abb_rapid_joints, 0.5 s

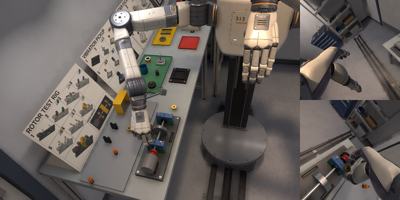R joints 100 70 -119 103 76 -35 21, 563 -348 108, 0 0 -100, 94 33 0, 32, tips 15 23 124, 24 71 125, 6 71 125, -10 40 66, -22 39 59. L joints 107 11 -59 91 69 -116 70, 508 -7 487, 0 0 -100, -100 0 0, 96, tips 15 12 123, 21 -106 124, 4 -106 125, -13 -107 122, -28 -104 102. Torso joints 745. Base. Camera 1068 -37 948, -61 -32 -73, -30 94 -16
T_ROB_R: MoveAbsJ [100.4,69.9,-118.9,102.5,76.2,-35.3,20.8], vmax, fine, tool0;
T_ROB_R: g_MoveTo 32.4;
T_ROB_R: Set_thumb [15.4,23.4,124.4];
T_ROB_R: Set_index [23.5,70.9,125.4];
T_ROB_R: Set_middle [6.4,70.6,125.1];
T_ROB_R: Set_ring [-10.1,40.1,66.2];
T_ROB_R: Set_little [-21.6,38.9,59.4];
T_ROB_L: MoveAbsJ [107.5,11.5,-59.3,91.3,69.3,-115.5,69.8], vmax, fine, tool0;
T_ROB_L: g_MoveTo 96.0;
T_ROB_L: Set_thumb [15.0,12.0,123.1];
T_ROB_L: Set_index [21.1,-105.7,124.2];
T_ROB_L: Set_middle [4.0,-106.2,125.3];
T_ROB_L: Set_ring [-12.6,-106.9,121.5];
T_ROB_L: Set_little [-28.2,-104.4,102.2];
Set_torso [744.7];
Set_base [0.0,0.0,0.0];

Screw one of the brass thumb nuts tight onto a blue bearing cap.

T_ROB_R: MoveAbsJ [91.2,66.4,-107.3,86.3,121.2,-47.2,-53.2], vmax, fine, tool0;
T_ROB_R: g_MoveTo 32.9;
T_ROB_R: Set_thumb [15.2,22.9,124.7];
T_ROB_R: Set_index [23.6,71.3,125.7];
T_ROB_R: Set_middle [6.8,71.3,124.9];
T_ROB_R: Set_ring [-10.1,40.0,66.2];
T_ROB_R: Set_little [-21.1,39.0,58.8];
Set_base [0.1,0.0,0.0];
